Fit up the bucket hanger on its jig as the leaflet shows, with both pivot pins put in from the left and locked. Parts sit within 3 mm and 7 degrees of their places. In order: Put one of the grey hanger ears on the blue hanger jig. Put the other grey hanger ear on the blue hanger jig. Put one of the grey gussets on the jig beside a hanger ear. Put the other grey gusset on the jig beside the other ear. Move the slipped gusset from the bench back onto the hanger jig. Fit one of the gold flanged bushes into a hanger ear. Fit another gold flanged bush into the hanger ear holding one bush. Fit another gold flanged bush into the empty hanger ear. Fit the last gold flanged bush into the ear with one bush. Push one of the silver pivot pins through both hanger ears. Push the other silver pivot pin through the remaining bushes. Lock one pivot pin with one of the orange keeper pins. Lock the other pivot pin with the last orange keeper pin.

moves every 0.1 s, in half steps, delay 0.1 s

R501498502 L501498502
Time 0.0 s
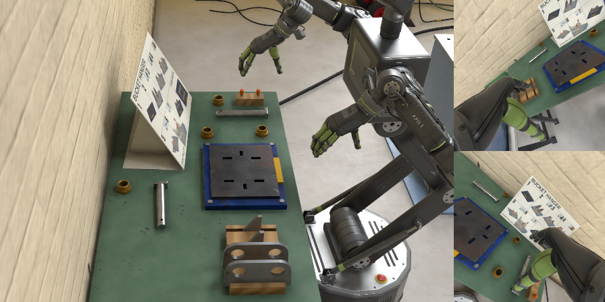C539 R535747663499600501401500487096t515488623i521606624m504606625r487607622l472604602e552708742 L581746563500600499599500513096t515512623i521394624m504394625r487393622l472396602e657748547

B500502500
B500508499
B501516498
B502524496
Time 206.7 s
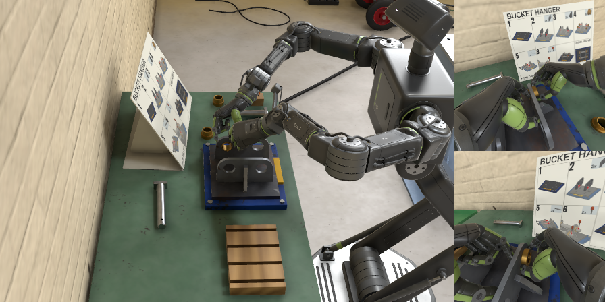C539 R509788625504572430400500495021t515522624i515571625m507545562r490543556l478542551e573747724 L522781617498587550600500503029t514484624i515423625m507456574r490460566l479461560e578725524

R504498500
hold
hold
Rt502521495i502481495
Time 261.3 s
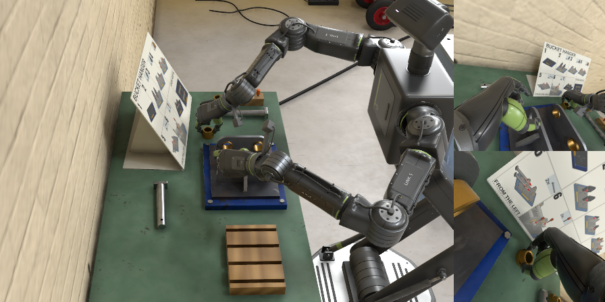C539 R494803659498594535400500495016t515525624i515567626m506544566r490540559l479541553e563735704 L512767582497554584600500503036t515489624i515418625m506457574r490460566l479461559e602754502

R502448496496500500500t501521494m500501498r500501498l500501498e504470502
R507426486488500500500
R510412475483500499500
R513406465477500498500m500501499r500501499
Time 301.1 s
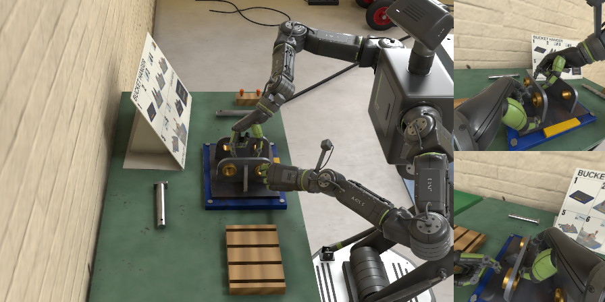C539 R523781598502587450400499496029t515517624i515577626m507544574r490540566l478539560e562735699 L542786584479566572596526504031t515485624i515422625m506456574r490460566l478461559e626755493

hold
hold
R501486509t500501500i500499500 L503482482
R499470517 L502470466
R500452533502492503500 L503476475
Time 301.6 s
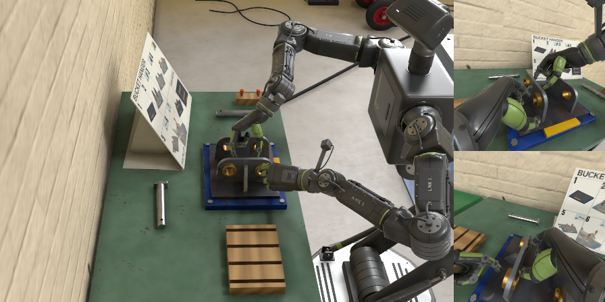C539 R523780599502587450400500496029t515517624i515577626m507544574r490540566l478539560e562735699 L542784583479566572596526504031t515485624i515421625m506456574r490460566l478461559e627753492

R501446547503482505500
R503462560506474506500e525472558
R502484565508470509500
R503496567508468509500
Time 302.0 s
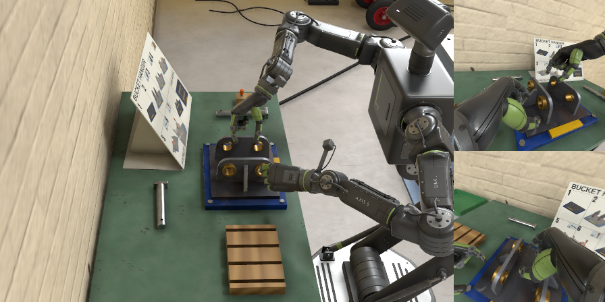C539 R523771608505588453401497484028t515517624i515577626m507544574r490540566l478539560e566730709 L542782579479566572596526503031t515485624i515421625m506456574r490460566l478461559e629750492

R506498568508466509500
R506498568508466509500
R504498569508466509500
R503498567508466509500
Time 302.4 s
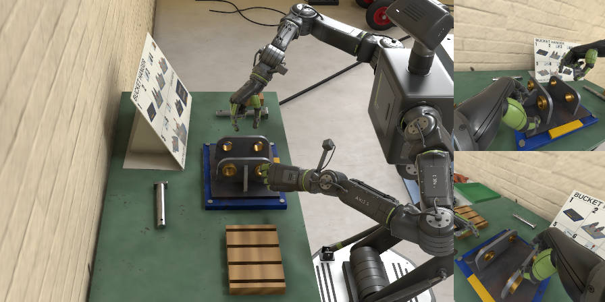C539 R524771623509592461409492460028t515517624i515577626m507544574r490540566l478539560e572730722 L542782580480566572596526503031t515485624i515421625m506456574r490460566l478461559e629750492

R503496567508466512500
R504496566508466512500
R506498568508466509500e528508532
R506498568510466508500e525508527
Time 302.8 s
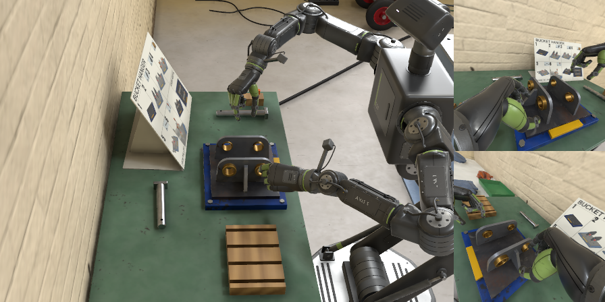C539 R524771638511594469423488438028t515517624i515577626m507544574r490540566l478539560e579734731 L542782580480566572596526503031t515485624i515421625m506456574r490460566l478461559e629750492

R504498566509466511500
R504500566509466511500
R504502566508466509500
R506506568508466509500
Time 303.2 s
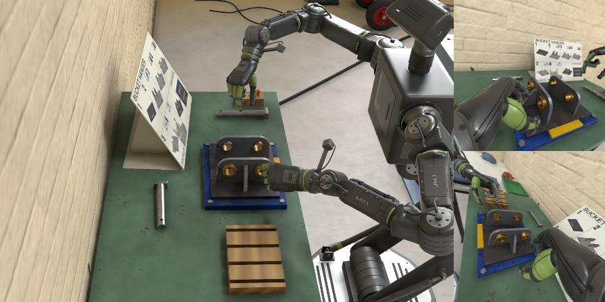C539 R525771653511597478442488420028t515517624i515577626m507544574r490540566l478539560e584736737 L542782580480566572596526503031t515485624i515421625m506456574r490460566l478461559e629750492

R506510568509466511500
R506518565511466510500
R506528565510466508500e508510509
R506542565508466509500e511510510
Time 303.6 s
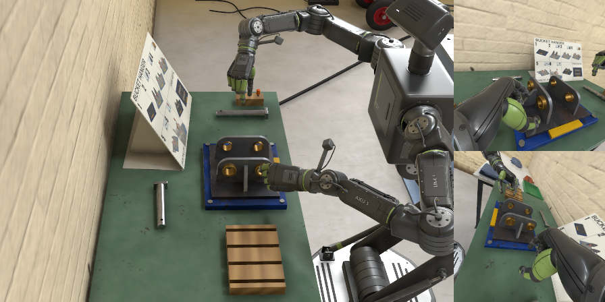C539 R526774667508599487465491407028t515517624i515577626m507544574r490540566l478539560e587740740 L542782580480566572596526503031t515485624i515421625m506456574r490460566l478461559e629750492

R506552565509466511500
R507562567509466511500
R506564565508466509500
R505558556507472507500
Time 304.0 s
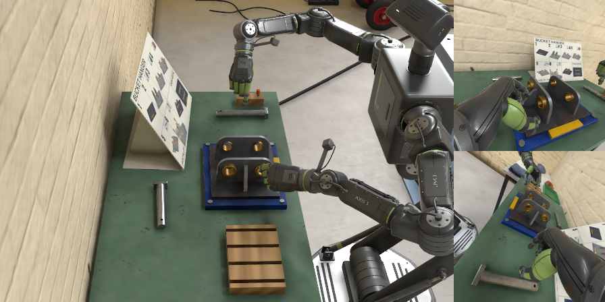C539 R526785682503600495491495401028t515517624i515577626m507544574r490540566l478539560e590743742 L542782580480566572596526503031t515485624i515421625m506456574r490460566l478461559e629750492

R505544542506478506500
R504522521505488504500
R502504506
hold
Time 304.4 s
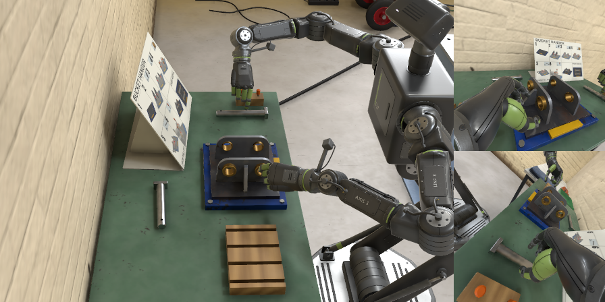C539 R527795692500600499507499400028t515517624i515577626m507544574r490540566l478539560e591746742 L542782580480566572596526503031t515485624i515421625m506456574r490460566l478461559e629750492

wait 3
R502498499
R502498496 L502498499
hold
hold
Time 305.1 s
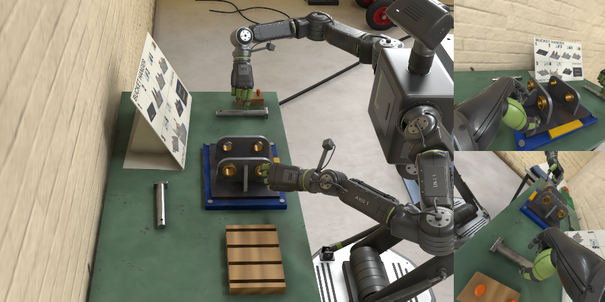C539 R527795691500600499507500400028t515517624i515577626m507544574r490540566l478539560e591746742 L542782580480566572596526503031t515485624i515421625m506456574r490460566l478461559e629750492

hold
R502506499
R502516499
R502526499
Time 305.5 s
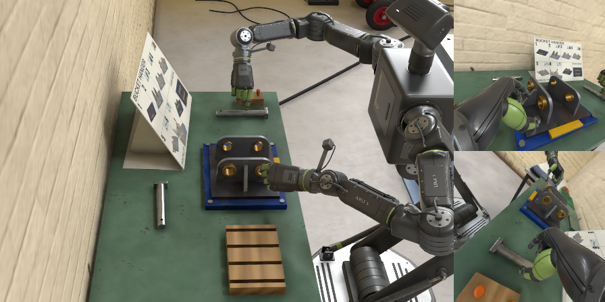C539 R527796691500600499507500400028t515517624i515577626m507544574r490540566l478539560e590747742 L542782580480566572596526503031t515485624i515421625m506456574r490460566l478461559e629750492

R503532498
R504534500e503504501
R503532501e499504498
R501522502
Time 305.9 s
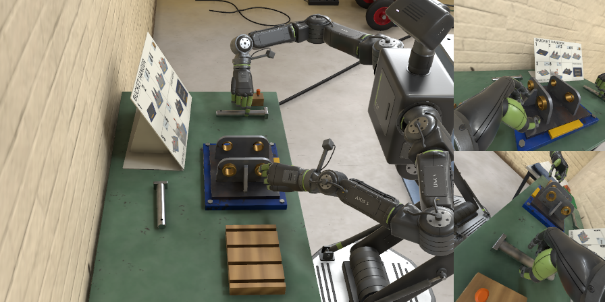C539 R527803691500600499507499400028t515517624i515577626m507544574r490540566l478539560e590749742 L542782580479566572596526503031t515485624i515421625m506456574r490460566l478461559e629750492

R502514499
R502504499
R503500501500502500500
hold
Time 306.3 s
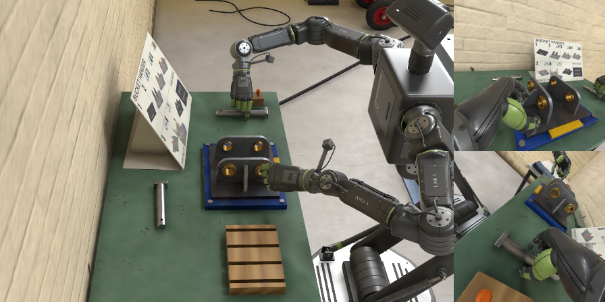C539 R527807691500600499507499400028t515517624i515577626m507544574r490540566l478539560e590750741 L542782580480566572596526503031t515485624i515421625m506456574r490460566l478461559e629750492

hold
Rt500505500i500494500
hold
Ri500494500
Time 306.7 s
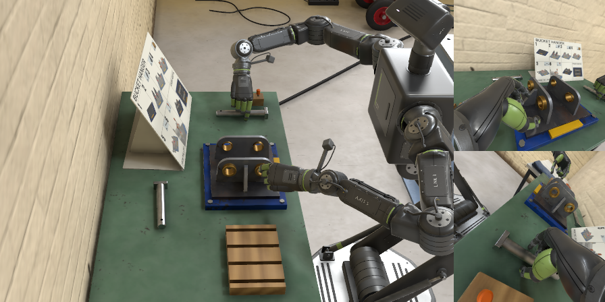C539 R527806691500600499506499400025t515519624i515574626m507544574r490540566l478539560e590750742 L542782580480566572596526503031t515485624i515421625m506456574r490460566l478461559e629750492

Rt500504500i500494500
Rt500504500i500494500
Rt500504500i500493500
Rt500504500i501493500
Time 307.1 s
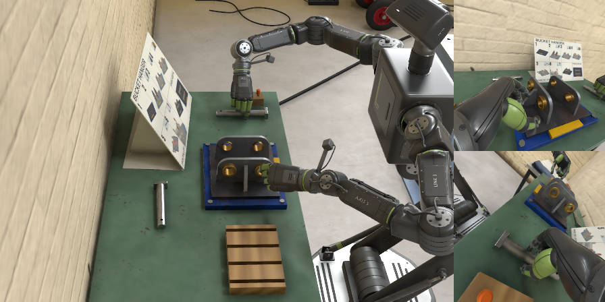C539 R527806691500600499506499400016t515524624i515567626m507544574r490540566l478539560e590750742 L542782580480566572596526503031t515485624i515421625m506456574r490460566l478461559e629750492

Rt500505500i501493500
Rt500505500
Rt500504499i501493498
Rt501514496i502484494m500500498r500500497l501501498
Rt502523492i504475490m500500497l501500497
Rt503525491i505474489r500500497l501500497
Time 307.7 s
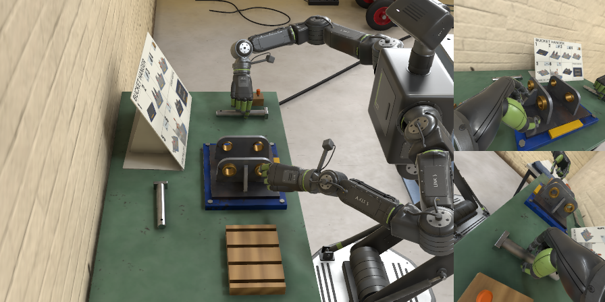C539 R527806691500600499506499400010t515528624i515562626m507544573r490540566l479539560e590750742 L542782580480566572596526503031t515485624i515421625m506456574r490460566l478461559e629750492

Rt502526491i505473489m500500497r500500497l501500497 L503498501
Rt502525491m500500497r500500497
Rm500500497r500500497l500500498
Rm500500497r500500497l500500498
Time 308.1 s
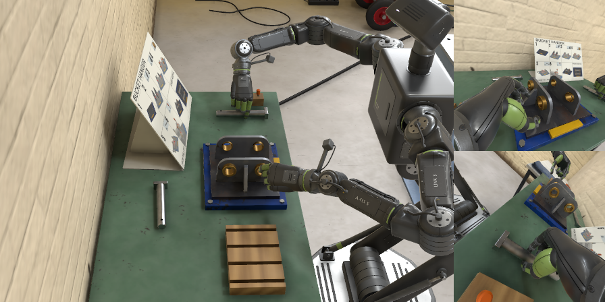C539 R527806691500600499506499400009t515529624i515561626m507544569r490540562l479539556e590750742 L542782579480566572596526503031t515485624i515421625m506456574r490460566l478461559e629750492

R501496502
R501484502m500500497r500501497l500501498
R500472500501502502500
R500462493499512503500i505473488m500500497l500501498
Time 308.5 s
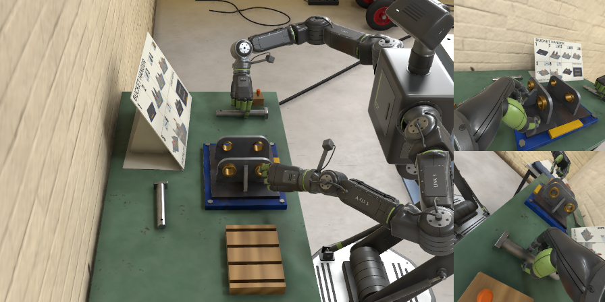C539 R527806691500600499506499400009t515529624i515561626m507544566r490540559l479540553e591750742 L542782580480566572596526503031t515485624i515421625m506456574r490460566l478461559e629750492

R502464489498526501500
R501468487500534500500m500501498r499501499l500501499
R500478488500536500500
R499488487498536501500
